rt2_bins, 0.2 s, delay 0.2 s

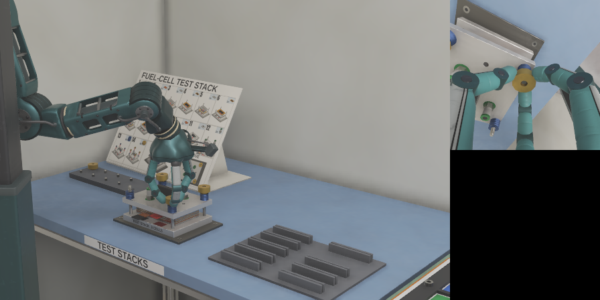R 79 -385 89, 0 1 -100, -72 69 1, 23, tips 0 -20 151, 16 9 151, -17 10 151. Base. Camera -1459 -525 641, 96 1 -27, 2 -100 0

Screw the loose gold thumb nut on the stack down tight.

0 128 128 128 128 128 87 212 128 124 129 132 131 130 123 131 130 128 128 128
